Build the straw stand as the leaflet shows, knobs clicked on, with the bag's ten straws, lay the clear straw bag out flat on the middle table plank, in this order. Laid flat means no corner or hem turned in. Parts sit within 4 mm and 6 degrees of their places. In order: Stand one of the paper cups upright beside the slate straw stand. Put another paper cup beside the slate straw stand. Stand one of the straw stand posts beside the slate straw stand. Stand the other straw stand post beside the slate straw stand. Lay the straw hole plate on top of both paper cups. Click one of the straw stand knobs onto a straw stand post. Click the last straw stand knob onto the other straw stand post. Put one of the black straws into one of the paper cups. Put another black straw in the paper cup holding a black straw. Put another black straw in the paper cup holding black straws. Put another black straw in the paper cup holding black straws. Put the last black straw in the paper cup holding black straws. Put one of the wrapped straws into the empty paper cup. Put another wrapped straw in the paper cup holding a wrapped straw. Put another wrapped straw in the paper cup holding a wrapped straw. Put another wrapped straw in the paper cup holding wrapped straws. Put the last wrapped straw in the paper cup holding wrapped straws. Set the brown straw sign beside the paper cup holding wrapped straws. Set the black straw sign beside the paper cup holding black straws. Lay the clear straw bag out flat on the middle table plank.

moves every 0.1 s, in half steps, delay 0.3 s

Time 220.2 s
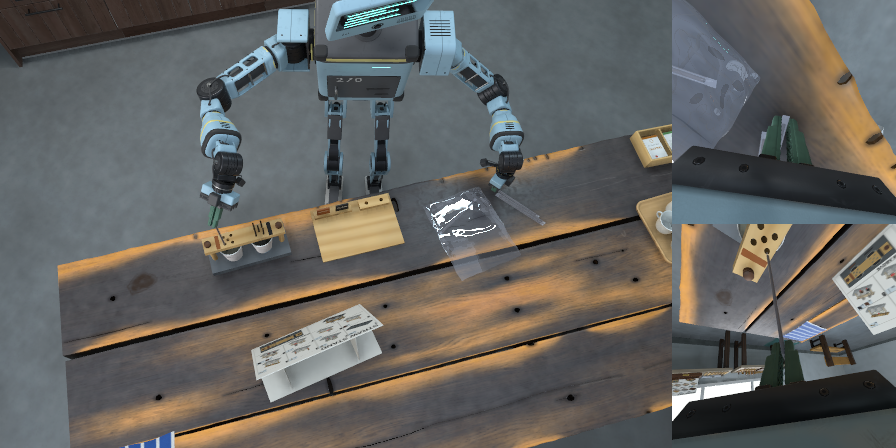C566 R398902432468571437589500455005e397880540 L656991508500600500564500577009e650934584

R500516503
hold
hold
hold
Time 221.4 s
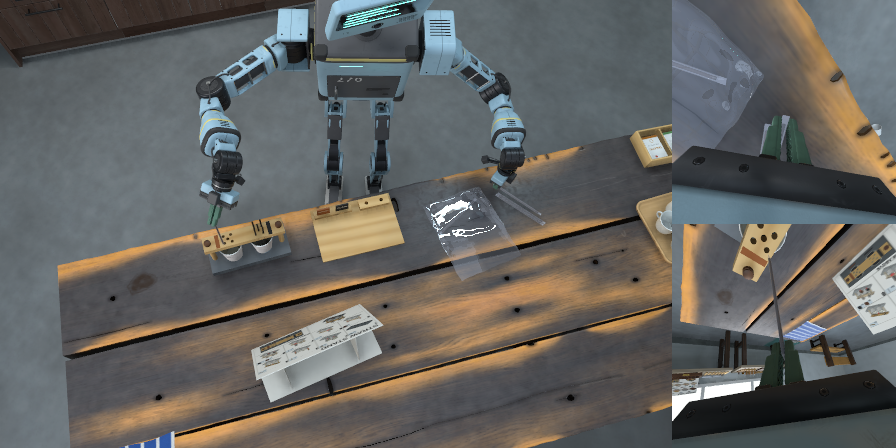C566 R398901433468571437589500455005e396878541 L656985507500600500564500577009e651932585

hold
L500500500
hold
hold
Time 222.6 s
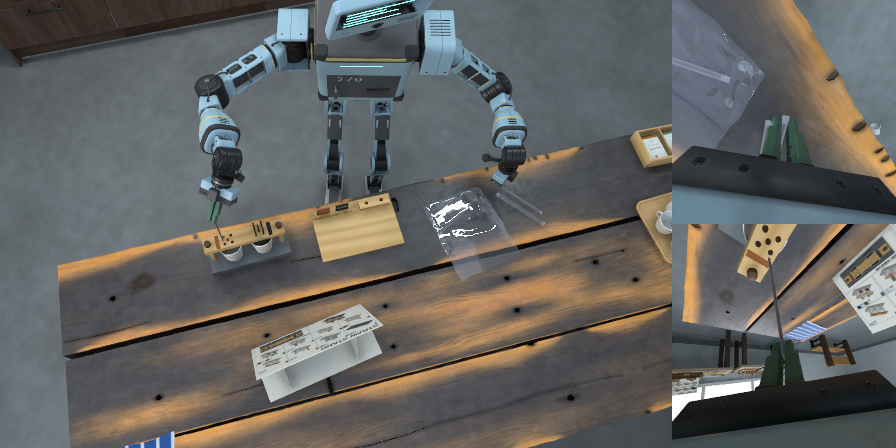C566 R399900435468571437589500455005e395878543 L656982508500600500564500577009e652931585

R499502498
hold
hold
R499502498
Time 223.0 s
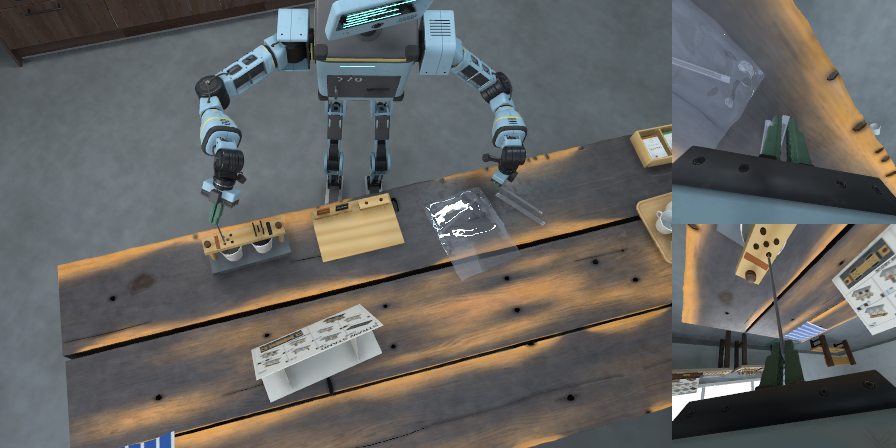C566 R399901435468571437589500455005e396879542 L656982508500600500564500577009e652931585

R498506497
R498508497
R498506497
R498506497
R496508498
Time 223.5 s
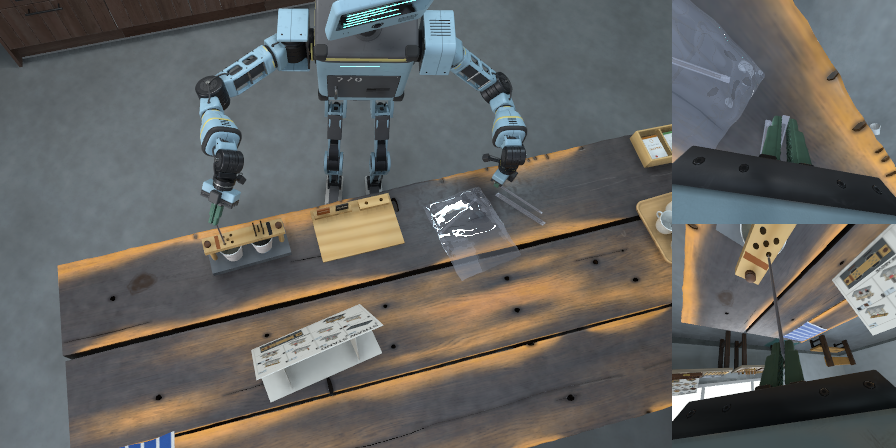C566 R399902434468571437589500455005e396879542 L656982508500600500564500577009e652931585

R497508500
R501508502
hold
R501504502
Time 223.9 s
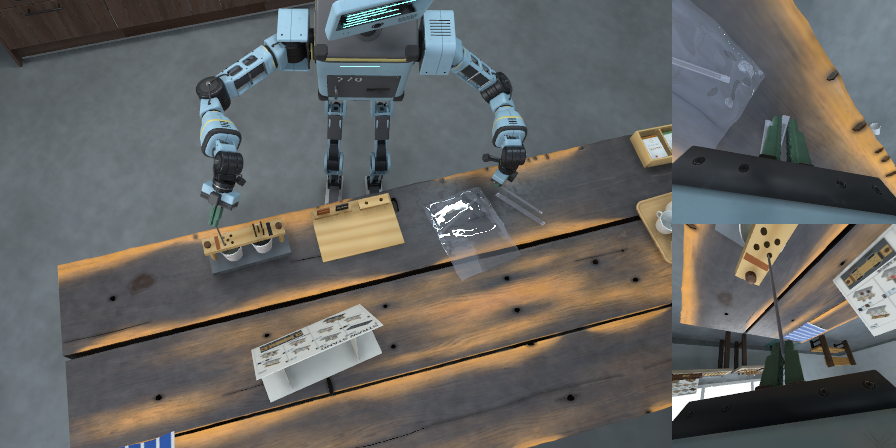C566 R399903434468571437589500455005e396880542 L656982508500600500564500577009e652931585

hold
hold
hold
R500514500
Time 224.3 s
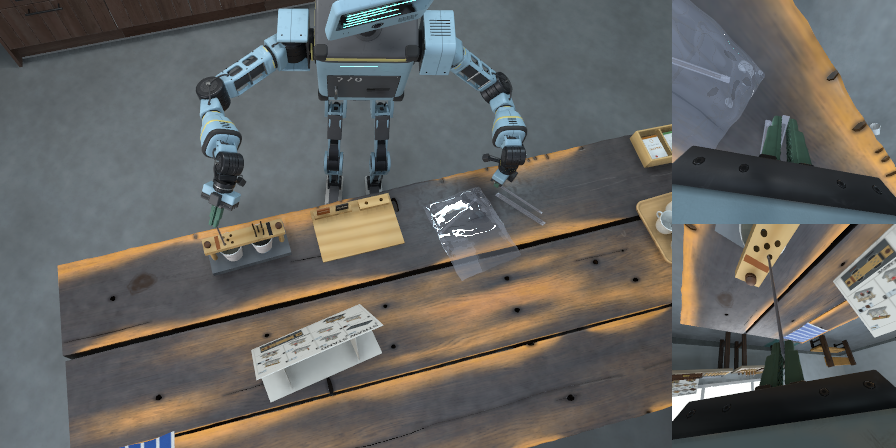C566 R399904434468571437589500455005e396880542 L656982508500600500564500577009e652931585

R500528500
R499542498
R500548497
R502556499
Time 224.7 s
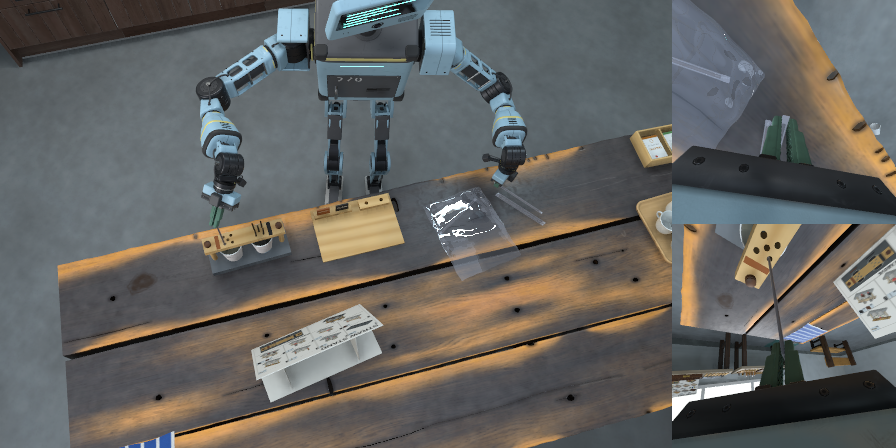C566 R399907434468571437589500455005e396880542 L656982508500600500564500577009e652931585

R503562500
R500564500e500516503
R500564500
R500562500
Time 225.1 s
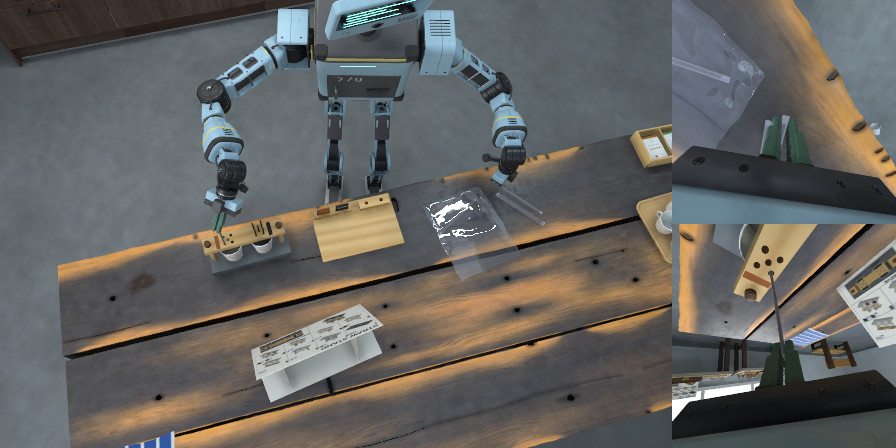C566 R399918434468571437589500455005e396885542 L656982508500600500564500577009e652931585

R501562502
R500548500
R500532500500500500514
R500514500500500500505
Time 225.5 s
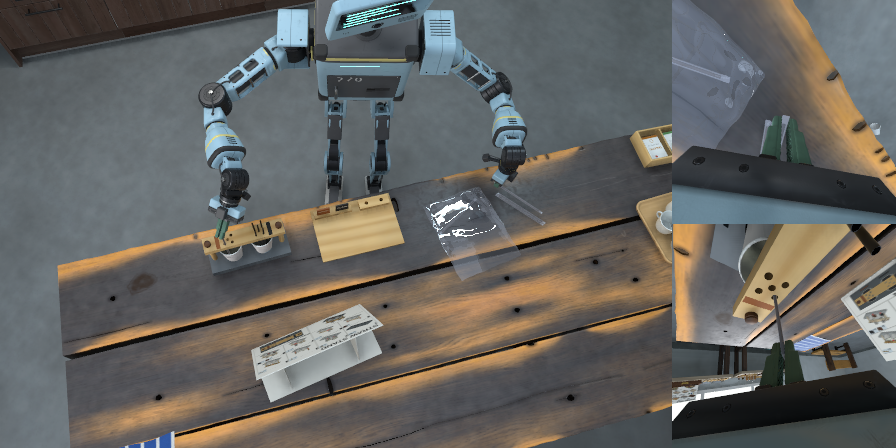C566 R399930433468571437589500455005e396889543 L656982508500600500564500577009e652931585

hold
R500500500
hold
hold
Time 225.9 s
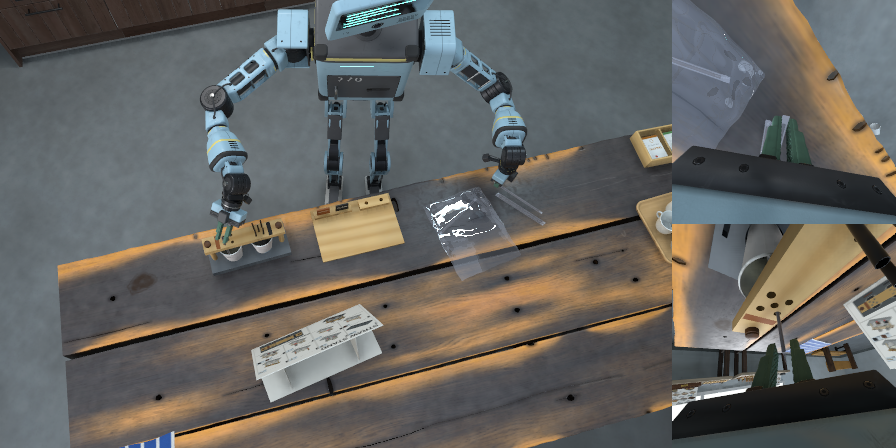C566 R399937433468571437589500455011e397892543 L656982508500600500564500577009e652931585

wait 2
R507486513500496500500 L489496495494504499500
R519470526500488500522 L476492490489508498500
R541454540500480500500 L459486488480514497500
R565448547500472500500 L447482484472518495500
R588454540500470500500e480478527 L442480480468518493500
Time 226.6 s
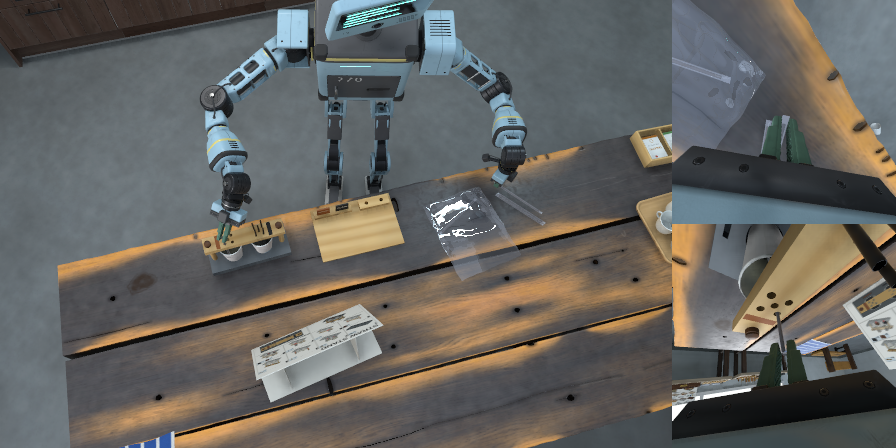C566 R400936434469571437590500456010e396892544 L655982507500600499565501576009e652931585

R601466531502470499500e491484511 L440478479468518493500
R609474525502470499500e499490498 L439478477469520495500
R610474527500470497500e503492493 L436478477469520495500
R609476528500470500500 L436478479470520492500
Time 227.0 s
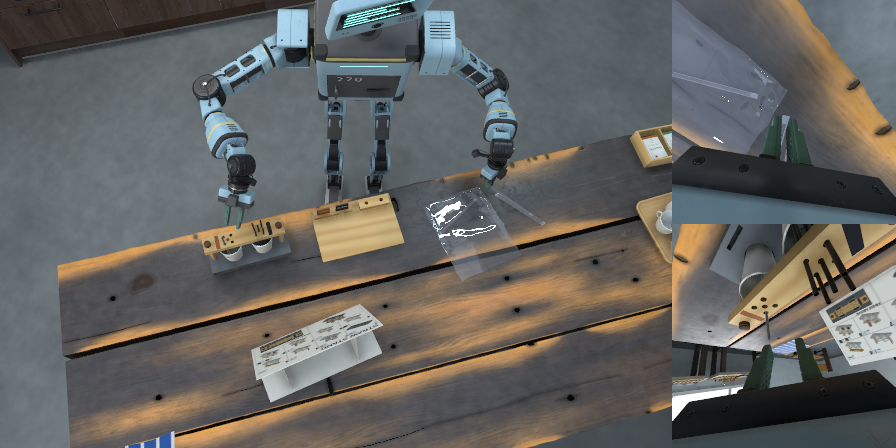C566 R412926443480570432596501473032e390888551 L645978504503598480574512567009e650934591

R609472528500468500500 L436476479468520493500
R610474527502468499500 L437478481469520495500
R609474525502470499500 L437476481469520495500
R610474527500470500500e521490470 L436476479468520493500
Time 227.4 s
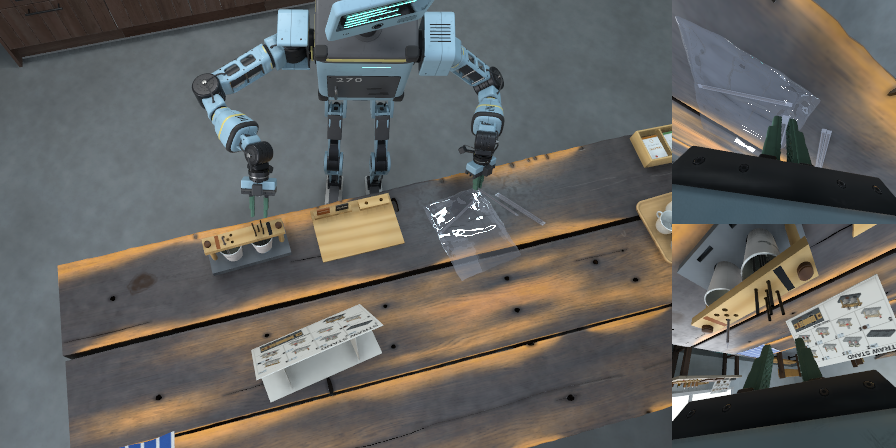C566 R436920449496570429600500495032e391886550 L631973499503591458583521551009e647937596

R609474528500470500500e524486468 L437476481468520493500
R607474529499470498500e527490466 L436474482468520493500
R607476529502470499500e531494461 L436476482469520495500
R607474529502470499500e536492457 L436474482469520495500
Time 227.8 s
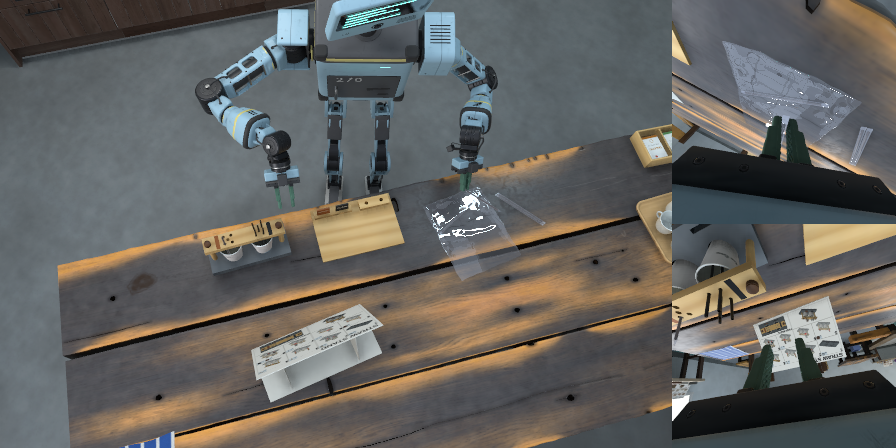C566 R459915455512571430598500518032e394885544 L618968495499578438591527533009e642941601

R610472530500470500500e542488455 L436474482468520493500
R610472530500470500500e543488457 L434474483468520493500
R607474529500470500500e550488457 L434474483469520495500
R608474531500470500500e553488457 L434474483469520495500
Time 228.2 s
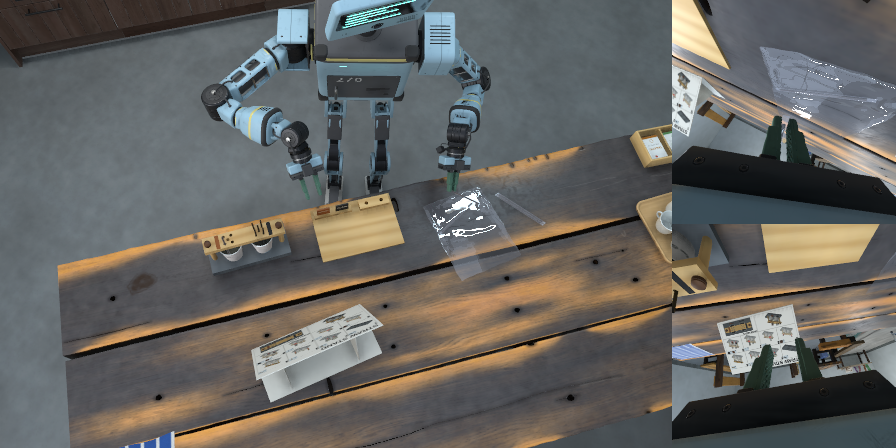C566 R480910461526571434593500537032e401883536 L606963491493564424595528515009e637944603

R608474531500470497500e559488458 L435474485468520493500
R608474531500470497500e562486460 L433474486467520494500
R605472530500470500500 L433472486469520495500
R608472531500470500500 L433472486469520495500
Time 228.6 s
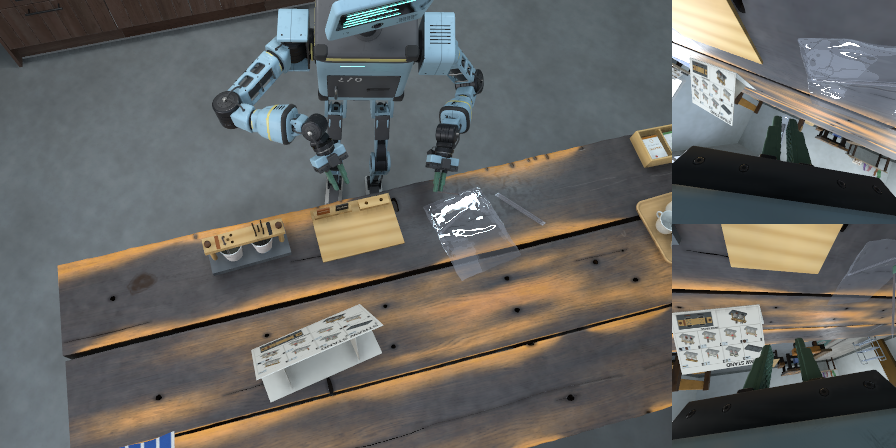C566 R506904469541571443581501558032e412880526 L590956487482543412597524492009e632948604

R608474531500470500500 L436474487468520493500
R604474531499470498500 L437474488468520493500
R598474531499472498500e571484476 L439474490471520494500
R582480525502476499500e562484483 L450480492478516496500
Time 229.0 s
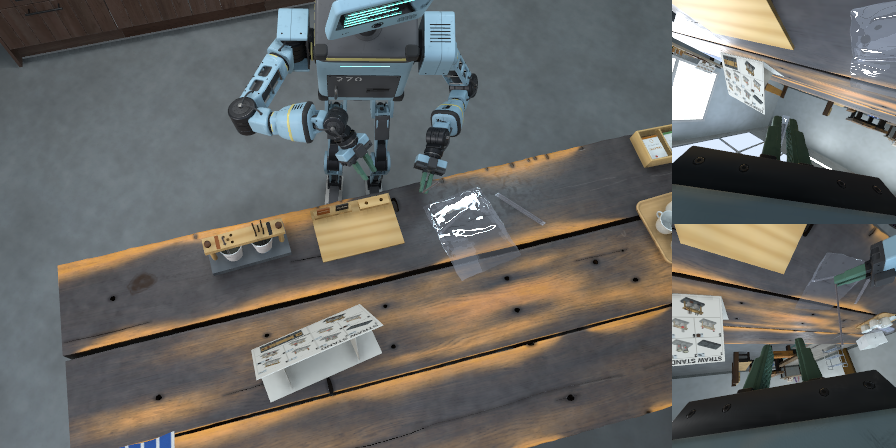C566 R526898475551571452568500573032e427877518 L577951484472525407596516476009e627951603

R560484519500482500500 L464486494483512497500
R538490512499488498500 L478490496489508498500
R519496506 L487494499494504499500
R508498501500498500500
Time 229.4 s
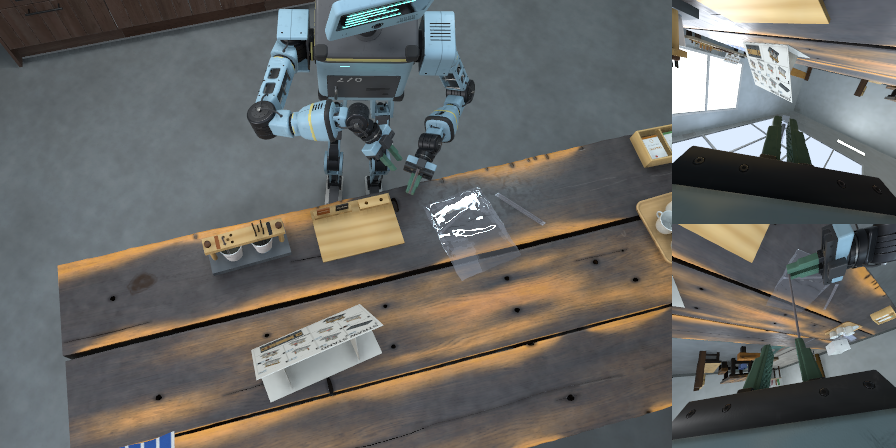C566 R550893482561571465549500587032e442874512 L563945482459505409591504459009e624953598

R503498500 L497500500
hold
hold
R500500500
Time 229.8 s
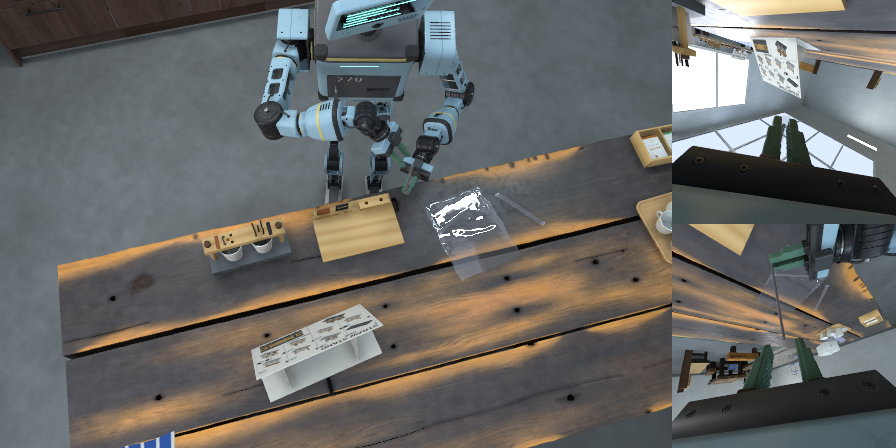C566 R556891484563571468544500590032e447873512 L559944481455500410590500455009e623954596

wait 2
R509510496500500500488
R519520492
R525528487
R527530486
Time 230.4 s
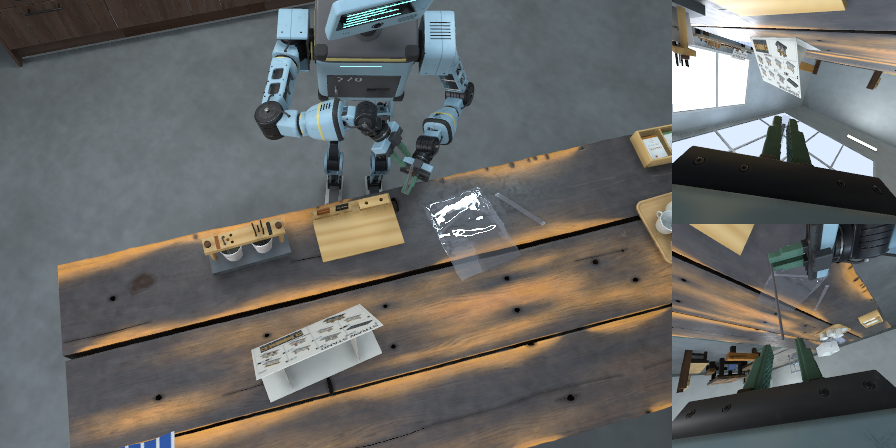C566 R556891484563571468544500590032e447873512 L559944481455500410590500455009e623954596

R522526489
R517520493
R509510496
hold
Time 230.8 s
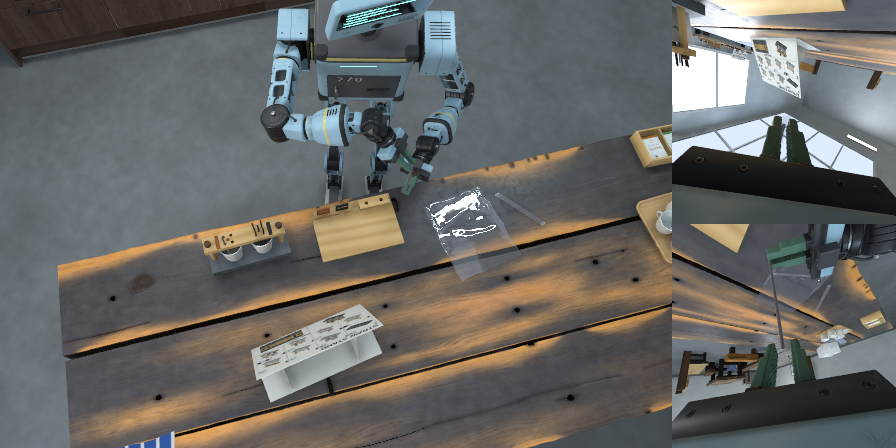C566 R561897481563571469544500590020e451876511 L559944481455501410590500456009e623954596

hold
R500500500500500500480
hold
hold
hold
